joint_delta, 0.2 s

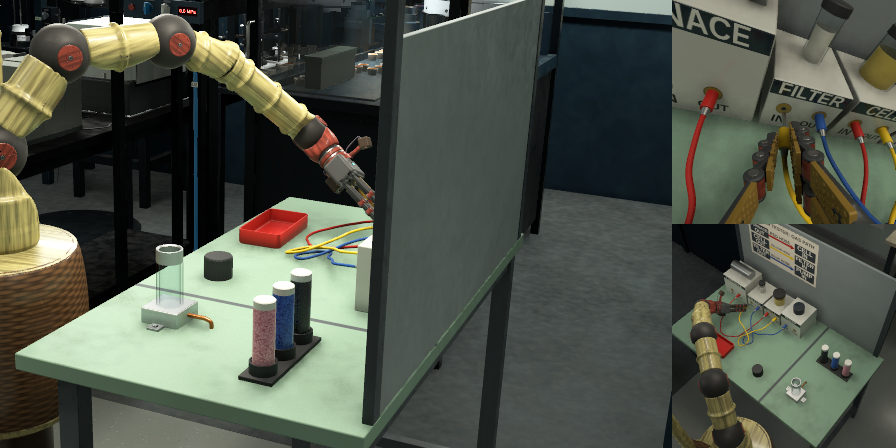R joints -35 38 37 52 -69 56 -90, 805 284 66, 66 -48 -58, -33 -88 35, 13. Torso joints 124. Camera 681 -1843 720, 0 95 -30, 100 1 4

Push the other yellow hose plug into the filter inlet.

R504503497498498495493487
